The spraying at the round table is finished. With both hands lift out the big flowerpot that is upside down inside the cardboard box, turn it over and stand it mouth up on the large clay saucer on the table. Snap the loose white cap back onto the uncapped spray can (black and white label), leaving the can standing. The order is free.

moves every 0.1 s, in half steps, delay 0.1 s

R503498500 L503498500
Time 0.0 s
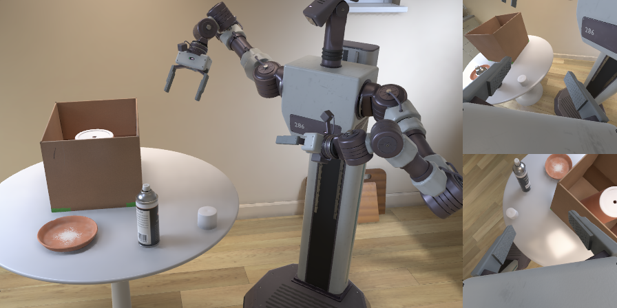C525 R461639646470581450408489538104e495598739 L547650576447533578583540539104e639658524

R503496500 L503496500
R501488502e499488498 L501488502e500490500
R501476502e499476498 L501476502e500478500
R503464503e497464500 L503464503e500466500
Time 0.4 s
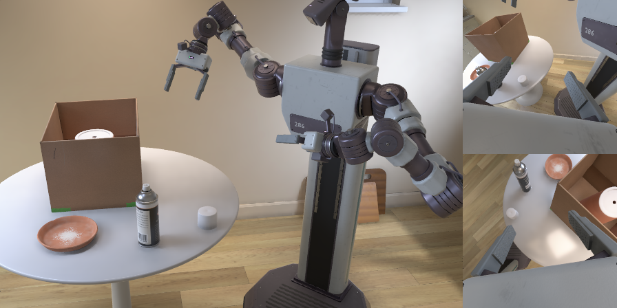C525 R461637646470581451408489538104e495598739 L547648576447533578583540540104e639657524

R504454502e499456498 L504454502e500456500
R504446502e500450497 L503446500e496452498
R503444500e500448497 L503446500e496452498
R503448500e500450497 L501448502e497452500
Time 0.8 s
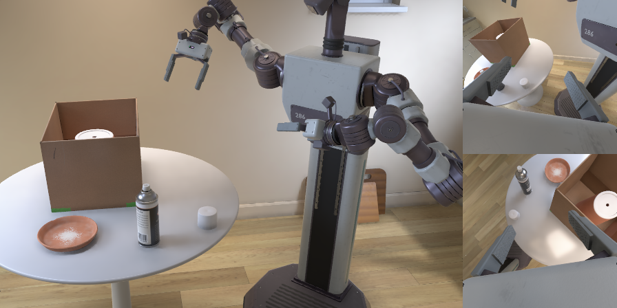C525 R461628646470581450408489538104e495589739 L547639576447533578583540539104e639649524

R503452500e499454498 L501452502e500454500
R501456502e497456500 L503456500e500456500
R501456502e497456500 L503458500e501456502
R503454500e497454500 L503454500e500454500
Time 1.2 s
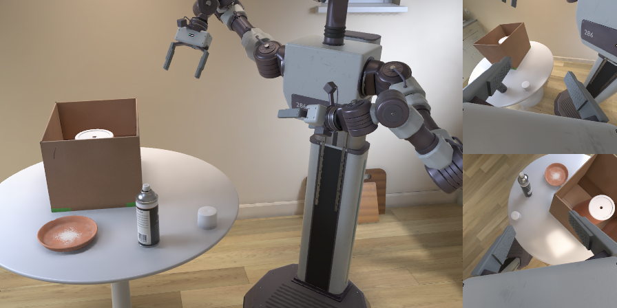C525 R461619646470581451408489538104e496580739 L547630576447533578583540539104e638640524

R503452500e499454498 L501452502e500454500
R503454500e499456498 L503454503e500456500
R504458502e497460500 L504460502e500460500
R504458502e497458500 L503458500e498460501
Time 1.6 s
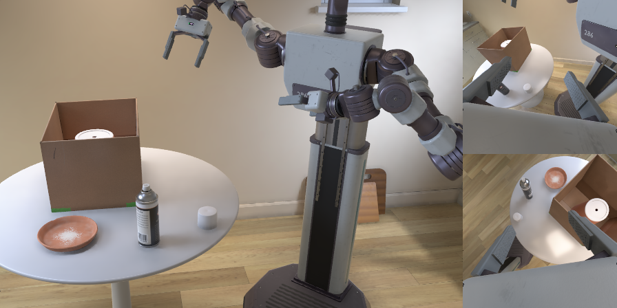C525 R461609646470581450408489538104e496571739 L547620576447533578583540539104e639631524

R503454500e499454498 L503454500e497456500
R501456502e499456498 L501456502e500456500
R501456502e499456498 L501456502e500456500
R504456502e497458500 L504458502e500458500
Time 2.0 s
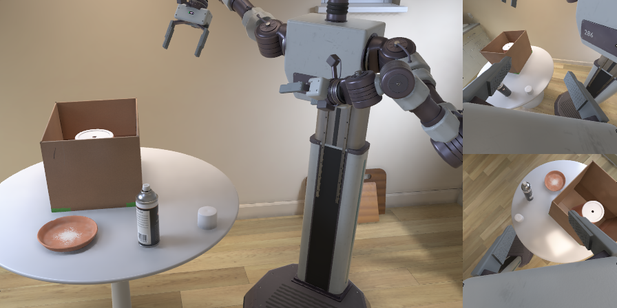C525 R461601646470581451408489538104e496562739 L547612576447533578583540539104e638622524

R504454502e496456498 L504456502e500458500
R504454502e496456498 L504456502e500456500
R501458502e496456498 L501458502e500456500
R501468502e494464500 L501468502e503462503
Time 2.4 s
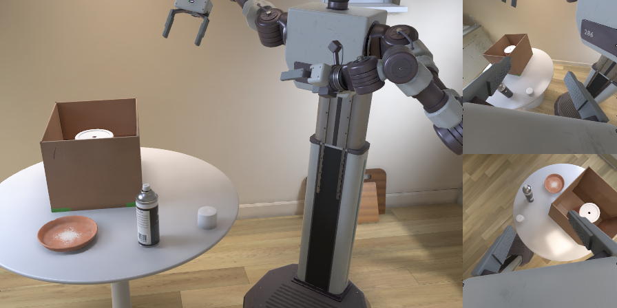C525 R461592646470581450408489538104e496553739 L547603576447533578583540539104e639613524

R503480500e494476500 L503480500e503476503
hold
hold
hold
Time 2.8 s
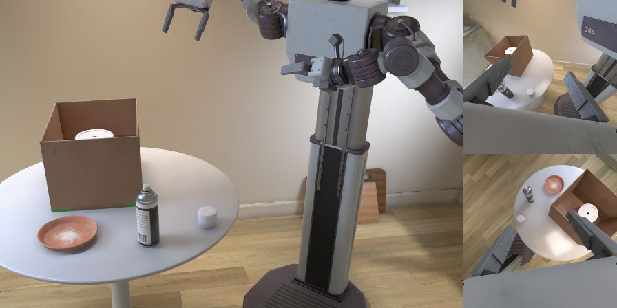C525 R461589646470581450408489538104e495548739 L547600576447533578583540539104e639608524

hold
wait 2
R499502498
R492510488497502497500
R485520476494502492500 L501498502
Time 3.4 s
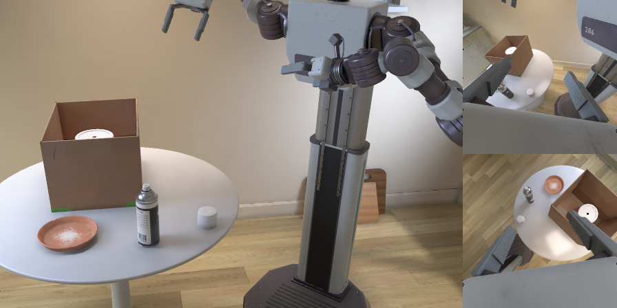C525 R461589646470581450408489538104e495548739 L547600576447533578583540539104e639608524

R477534464491504489500
R468548453490506488500
R466566442488508486500
R467582433489510483500
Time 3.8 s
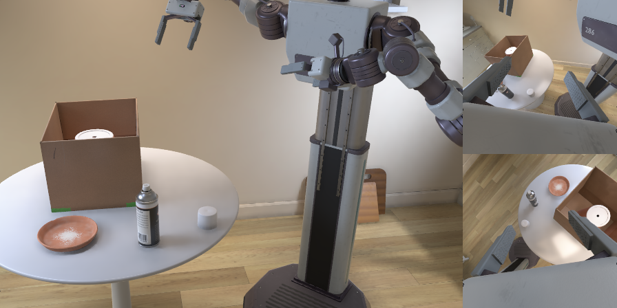C525 R455597638475580446409499541104e486553735 L547600576447533578583540539104e639608524

R473600425490514482500
R479618420493516480500e416566432
R491636416496516480500e414580418
R505650417502516480500e419588408
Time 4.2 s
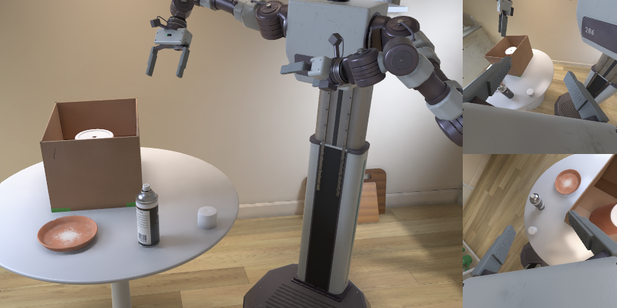C525 R450619622481580444414514549104e470564724 L547600576447533578583540539104e639608524

R523664422506518482500e429594398
R541672431508518485500e441598393
R559672442511514491500e456598390
R573666453515510496500e465592385
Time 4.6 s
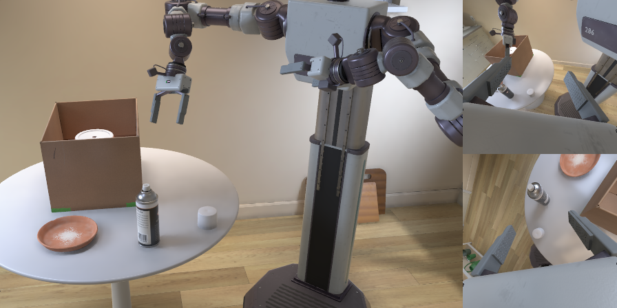C525 R454653607485585449422522559104e456582705 L547600576447533578583540539104e639608524

R585660470517508499500e479594386
R588646480517506504500e491590387
R589628490515502508500e503586395
R585610498513498510500e509574403
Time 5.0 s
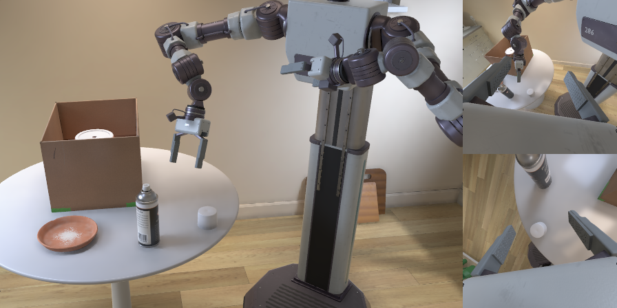C525 R470684600483590460425515565104e451600683 L547600576447533578583540539104e639608524

R576590506512496511500e514562415
R566572510508496512500e519552426
R556556510506496510500e519544439
R545542509505496509500e515536450
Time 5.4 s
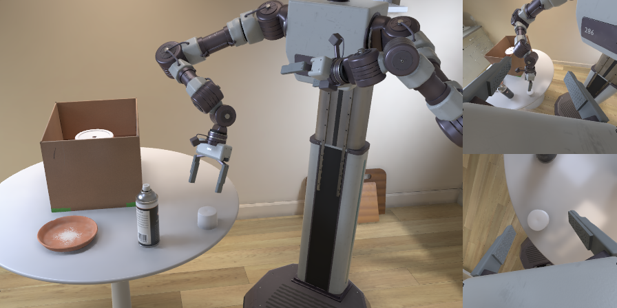C525 R484702601477591466423504564104e454614666 L547600576447533578583540539104e639608524

R532526507502496506500e513524466
R520516504501496504500e509514479
hold
hold
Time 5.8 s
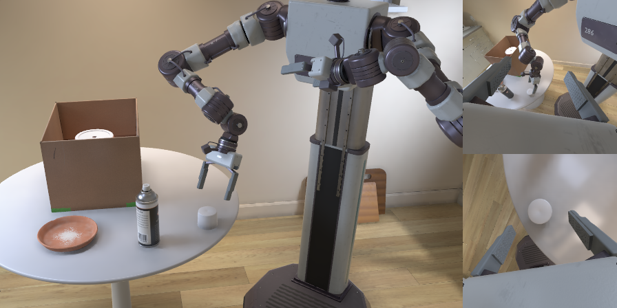C525 R490707602474591467421500562104e457619659 L547600576447533578583540539104e639608524

hold
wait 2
R501496502
R503496503
hold
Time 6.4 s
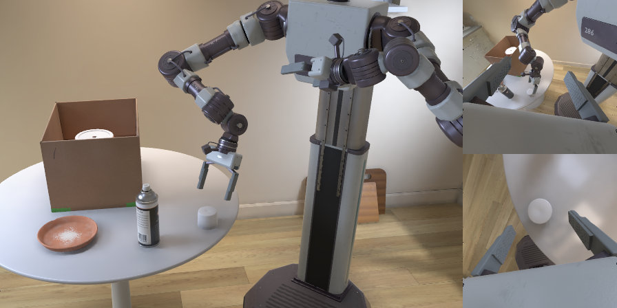C525 R490707602474591467421500562104e457619659 L547600576447533578583540539104e639608524

hold
hold
R499510498
R495524494500500500493
R490544488
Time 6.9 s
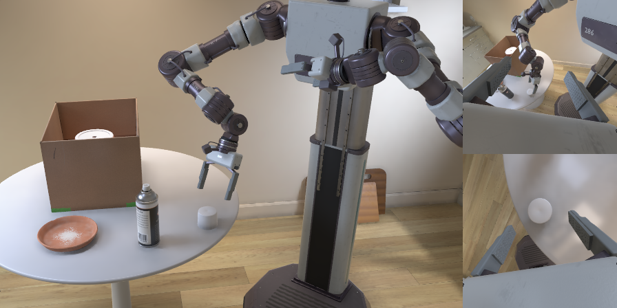C525 R490707602474591467421500562104e457620659 L547600576447533578583540539104e639608524

R484560482498500501488
R483568480
R482566479497500500494
R484556482
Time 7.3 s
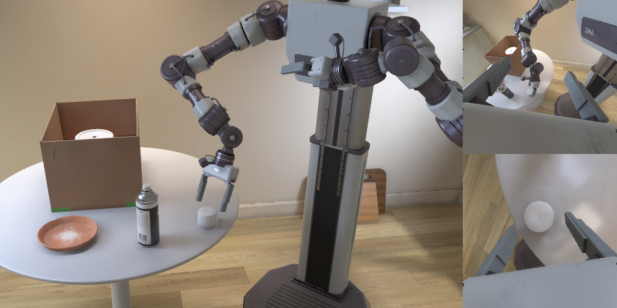C525 R487719599473591467421499562091e459623660 L547600576447533578583540539104e639608524

R487546485
R492530491
R498518494500500500500
R500506497
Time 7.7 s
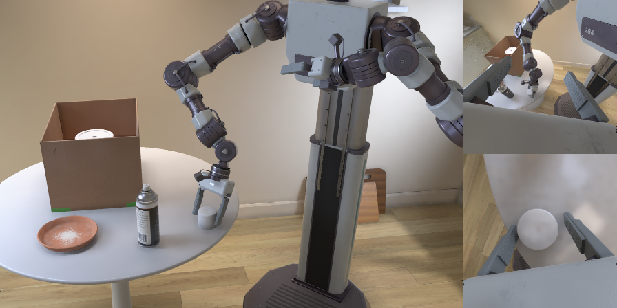C525 R484729596474591467421500562086e461627658 L547600576447533578583540539104e639608524

R500500500500500500503
hold
hold
R501498502500500500496
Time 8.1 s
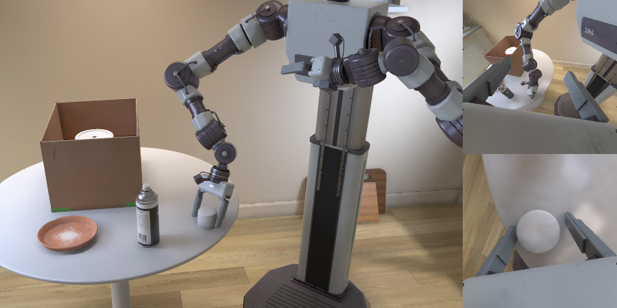C525 R484730595474591467421500562089e462627658 L547600576447533578583540539104e639608524

hold
hold
hold
R501500502498500501465
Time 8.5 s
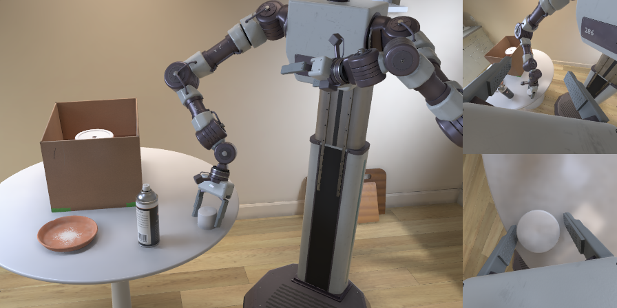C525 R484730595474591467421500562085e462627658 L547600576447533578583540539104e639608524

hold
R501500502500500500500
hold
hold
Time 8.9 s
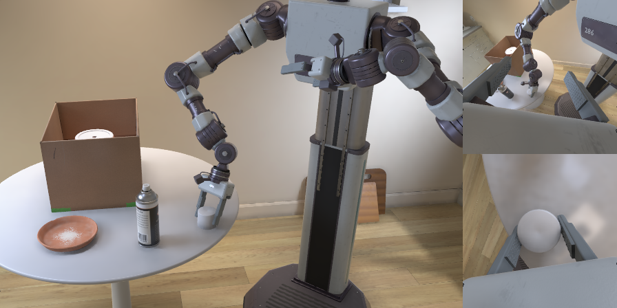C525 R484730595474591467421500562064e462628658 L547600576447533578583540539104e639608524

hold
hold
hold
hold
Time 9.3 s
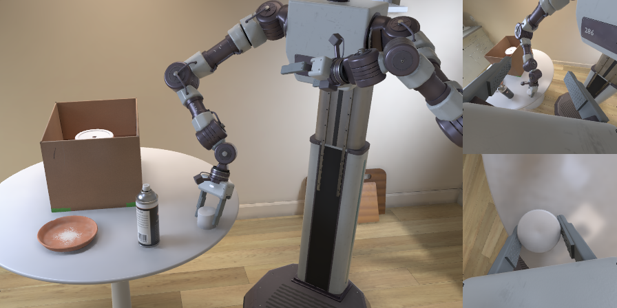C525 R484730595474591467421500562063e462628658 L547600576447533578583540539104e639608524

hold
R498488501
R497476500
R496454495e486476496
R496438493
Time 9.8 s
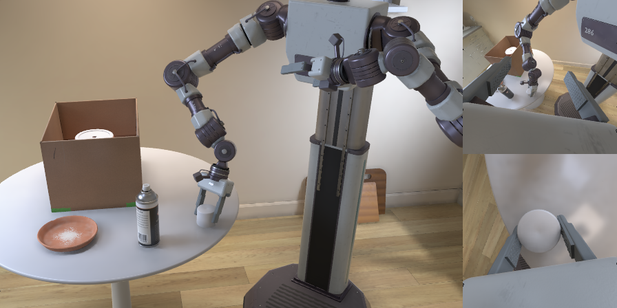C525 R483727595474591467421500562063e461626658 L547600576447533578583540539104e639608524

R491418489
R488406489
R484398485
R479400478
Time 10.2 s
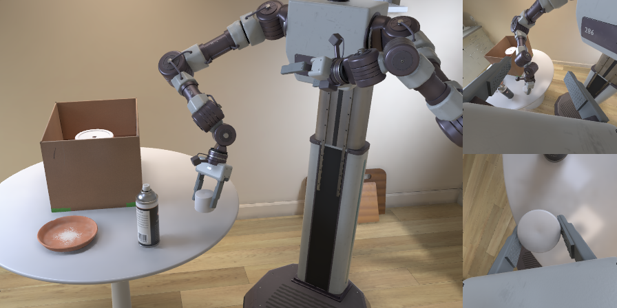C525 R482710592474590466421501562063e457619658 L547600576447533578583540539104e639608524

R470410468501504502500e484448450
R464420457e487446448
R455428447503506500500
R448434439502506499500
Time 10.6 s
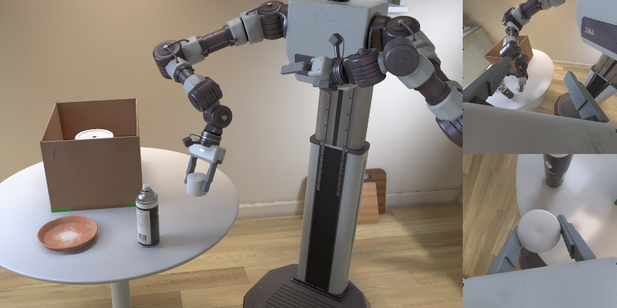C525 R475693585473590466422500563063e454609651 L547600576447533578583540539104e639608524

R444438437500506500500
R445440439500506500500
R451446445e499456464
R460454453500504500500e500452463
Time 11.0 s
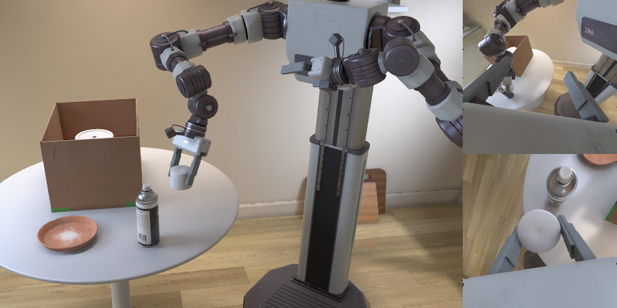C525 R464681572472591468425500566063e452601644 L547600576447533578583540539104e639608524

R470466468e501462473
R483476480498502501500
R494488492
hold
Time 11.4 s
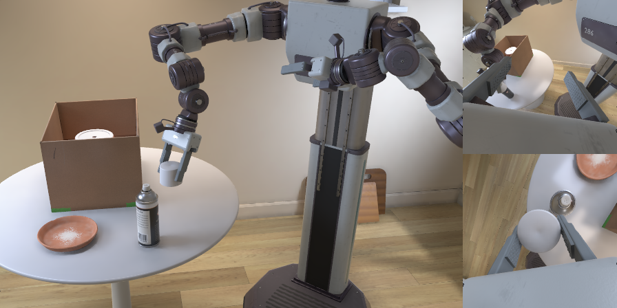C525 R459675566472591469426500567063e452593639 L547600576447533578583540539104e639608524

hold
hold
R501500502
R494500502
R485498504
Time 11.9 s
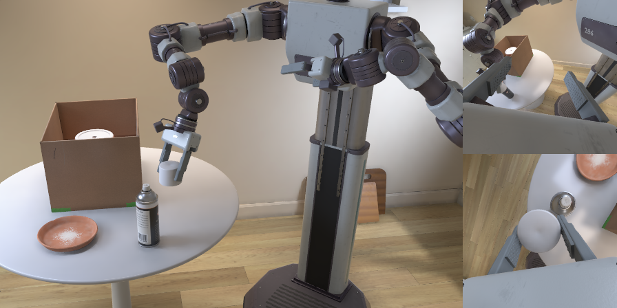C525 R459675566471590468426500567063e452593639 L547600576447533578583540539104e639608524

R468498509
R449500512
R437502512
R432506513
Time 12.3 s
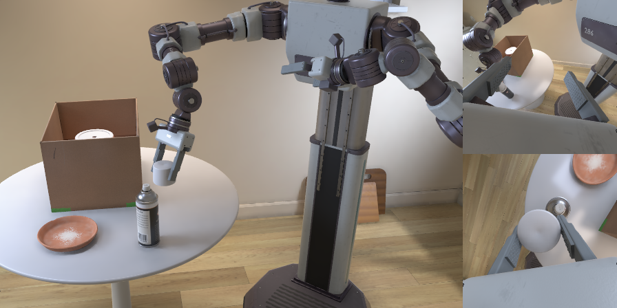C525 R453675567471591469426500567063e451593643 L547600576447533578583540539104e639608524

R444514511
R462524508
R484532506
R495538504
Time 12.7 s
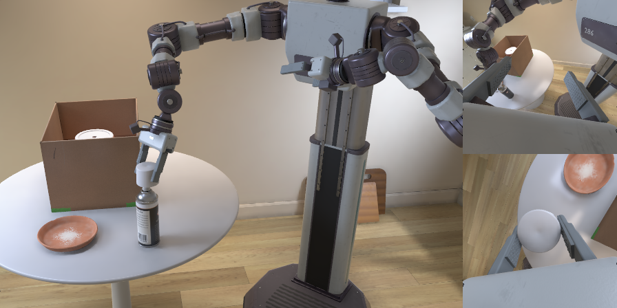C525 R441678569472591469426500567063e450594648 L547600576447533578583540539104e639608524

R501540502
R501536502
R501532502
R501526502
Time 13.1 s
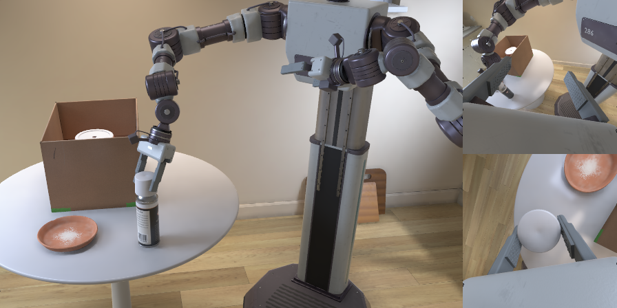C525 R440686569472591469426500567063e451598648 L547600576447533578583540539104e639608524

R504522502
R503518503
R503522503
R501524502
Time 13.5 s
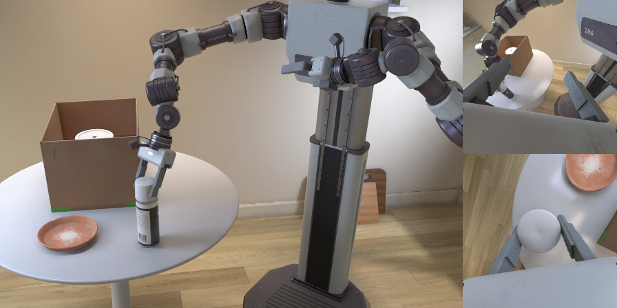C525 R440690569471590468426500568063e451600648 L548600576447533578583540539104e639608524

hold
hold
R501520504
R501514504
